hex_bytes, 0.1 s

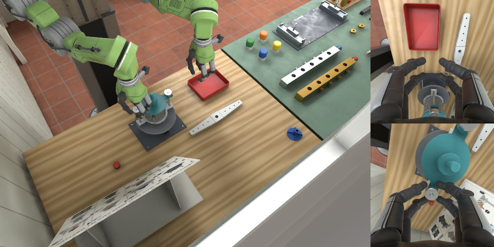R -168 727 499, 0 100 0, 87 0 -50, 16, tips 18 -17 147, 18 15 146, -18 16 146, -18 -16 147. L 53 732 668, 0 100 0, 57 0 -82, 25, tips 18 20 147, 18 -21 147, -18 -21 147, -18 20 147. Base. Camera 901, 0 85 52, 100 0 0

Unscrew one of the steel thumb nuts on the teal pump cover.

8088067F3806805ACBDD18008008008008008008008008008008008008007FB7FD800800800CCD800800800800800800800800800800800800800800800
